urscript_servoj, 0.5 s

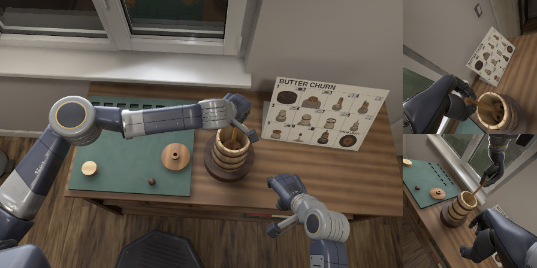R joints 99 79 -95 107 96 -56 -31, 396 -361 353, 1 0 -100, 83 56 1, 29, tips 15 17 124, 15 77 125, 6 44 74, -10 40 66, -21 39 59. L joints -18 91 -98 47 68 -58 51, 583 -205 389, 0 -1 -100, -92 40 0, 4, tips 15 -35 124, 24 -55 125, 6 -53 125, -10 -43 56, -22 -42 51. Torso joints 796. Base. Camera 187 -196 1195, 37 10 -92, 26 -97 0
servoj([1.7360, 1.3827, -1.6498, 1.8736, 1.6831, -0.9701, -0.5459]) # right
rq_move(179) # right
set_thumb([0.015, 0.017, 0.124]) # right
set_index([0.015, 0.077, 0.125]) # right
set_middle([0.006, 0.044, 0.074]) # right
set_ring([-0.010, 0.040, 0.066]) # right
set_little([-0.021, 0.039, 0.059]) # right
servoj([-0.3139, 1.5892, -1.7088, 0.8202, 1.1924, -1.0138, 0.8824]) # left
rq_move(244) # left
set_thumb([0.015, -0.035, 0.124]) # left
set_index([0.024, -0.055, 0.125]) # left
set_middle([0.006, -0.053, 0.125]) # left
set_ring([-0.010, -0.043, 0.056]) # left
set_little([-0.022, -0.042, 0.051]) # left
set_torso([0.796])
set_base([0.000, 0.000, 0.0000])

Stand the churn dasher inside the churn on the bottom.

servoj([1.7361, 1.3851, -1.6470, 1.8751, 1.6850, -0.9717, -0.5445]) # right
set_thumb([0.015, 0.016, 0.124]) # right
servoj([-0.3257, 1.5113, -1.7386, 0.7954, 1.1390, -0.9441, 0.9176]) # left
rq_move(255) # left
set_thumb([0.016, -0.042, 0.122]) # left
set_index([0.023, -0.050, 0.124]) # left
set_middle([0.006, -0.051, 0.124]) # left
set_ring([-0.010, -0.042, 0.056]) # left
set_base([0.000, 0.000, 0.0003])
